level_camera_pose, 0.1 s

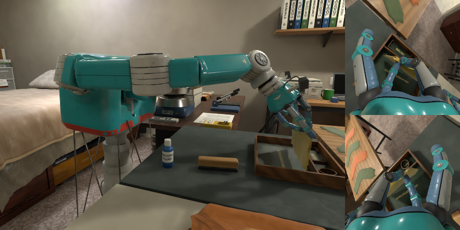R 360 159 555, 65 72 -25, -66 69 28, 0, tips 0 -5 124, 75 0 122, 0 8 124, -75 0 122. L 434 156 742, 65 72 -25, 66 -69 -29, 0, tips 0 1 122, 76 0 122, 0 -12 121, -75 0 122. Base. Camera 1095, 0 23 97, 100 0 0
R590540389565572475434569528000t500500500i500500500m500500500r500500500 L609539436565572475566431471000t500500500i500500500m500500500r500500500 B500500500

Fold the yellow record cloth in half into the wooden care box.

R592541388566570475435571527000t500511494i501500500m500487492 L611541435566570475565429472000t500494497m500509495
